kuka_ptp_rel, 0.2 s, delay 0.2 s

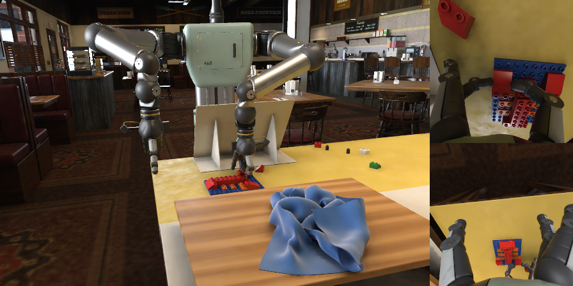R joints 99 44 -116 94 -70 5 -46, 549 -289 122, 0 0 -100, -100 -8 0, 126, tips 0 -76 145, 23 102 129, 0 73 147, -23 102 129. L joints 81 15 -110 94 -67 -11 -5, 461 35 19, 1 -1 -100, 99 10 1, 26, tips 0 24 128, 23 -84 143, 0 -20 131, -23 -89 140. Torso joints 746. Base. Camera 1564 -204 450, -96 11 -26, 12 99 -3

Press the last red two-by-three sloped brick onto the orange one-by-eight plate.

L: PTP_REL {A1 -0.06, A2 -0.01, A3 -0.03, A4 -0.04, A5 0.05, A6 -0.05, A7 -0.03}
L: GRIP(11.4)
